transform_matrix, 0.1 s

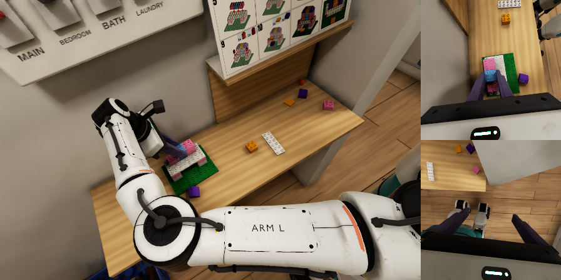R 297 -199 281, 0 0 -100, 0 -100 0, 128. L 484 479 87, 5 -38 -92, -99 -14 0, 31. Base. Camera 81 463 652, 56 -13 -82, -39 -91 -13
right matrix: 1.000 -0.002 0.004 0.297 -0.002 -1.000 -0.001 -0.199 0.004 0.001 -1.000 0.281; gripper: 0.128
left matrix: 0.127 -0.990 0.054 0.484 -0.913 -0.138 -0.385 0.479 0.389 -0.001 -0.921 0.087; gripper: 0.031
base: 0.000 0.000 0.000

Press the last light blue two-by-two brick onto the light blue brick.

right matrix: 1.000 -0.002 0.002 0.299 -0.002 -1.000 -0.003 -0.197 0.002 0.003 -1.000 0.282
left matrix: 0.125 -0.991 0.047 0.483 -0.915 -0.134 -0.380 0.479 0.383 0.005 -0.924 0.085; gripper: 0.045
